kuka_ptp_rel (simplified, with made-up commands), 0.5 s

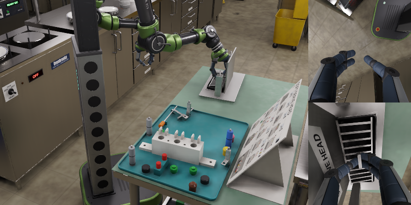R joints -19 7 83 -40 -68 -114, 547 -141 954, 5 -5 -100, -77 63 -7, 2, tips 0 -10 144, 12 9 147, -12 10 146. L joints 2 -27 109 0 -110 0, 250 227 910, 19 1 -98, -98 -4 -19, 20, tips 0 19 145, 12 -18 147, -12 -18 147. Torso joints 841. Base. Camera -266 -1610 1772, 25 82 -51, 96 -29 0

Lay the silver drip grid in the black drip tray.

R: PTP_REL {A1 -0.61, A2 0.02, A3 -1.24, A4 -1.85, A5 0.95, A6 1.80}
R: GRIP(0.0)
L: PTP_REL {A1 -0.04, A2 0.16, A3 -0.12, A4 0.01, A5 -0.09, A6 0.04}
L: GRIP(20.8)
